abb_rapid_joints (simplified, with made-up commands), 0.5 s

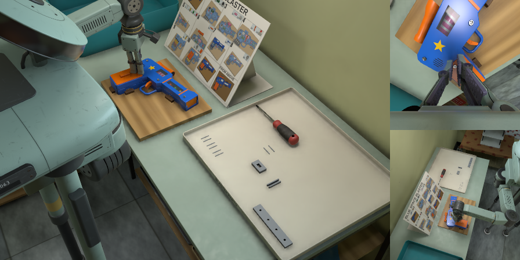R joints -100 100 79 104 78 99 46, 555 354 78, 0 1 -100, -78 -62 0, 8. Torso joints 555. Base. Camera -41 -734 1004, 43 56 -71, 78 -62 -3
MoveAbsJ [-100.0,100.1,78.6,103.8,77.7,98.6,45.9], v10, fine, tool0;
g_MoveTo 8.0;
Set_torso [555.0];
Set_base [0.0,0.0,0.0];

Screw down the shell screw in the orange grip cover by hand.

MoveAbsJ [-100.8,99.8,78.2,104.4,77.5,99.0,111.8], v20, fine, tool0;
g_MoveTo 0.0;
